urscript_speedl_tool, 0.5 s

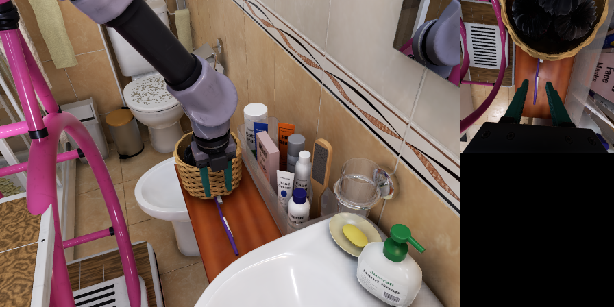R -73 566 539, -3 100 8, 95 1 31, 36. Camera 671, -5 65 75, 100 8 0

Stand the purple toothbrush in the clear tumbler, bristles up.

speedl(in_tool([-0.004, 0.001, 0.062, 0.00, 0.00, 0.00]), a=5)
rq_move(139)
